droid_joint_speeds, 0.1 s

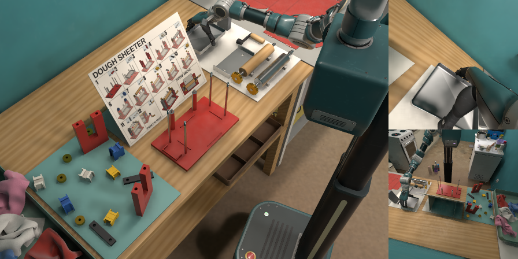R joints 25 37 -10 65 30 -52 12, 615 -436 60, 0 0 -100, 96 -28 0, 96, tips 16 -23 118, 21 110 122, 4 109 123, -12 108 121, -28 105 102. Torso joints 840. Base. Camera 84 819 1220, 24 -55 -80, -91 -41 0

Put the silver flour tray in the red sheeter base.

[-0.21, 0.11, 0.08, 0.43, -0.01, -0.20, 0.17, 0.00, 0.000, 0.000, 0.000, 0.000, 0.000, 0.000, 0.000, 0.000, 0.000, 0.000, 0.000, 0.000, 0.000, 0.000, 0.000, 0.000, 0.000, 0.000, 0.00]
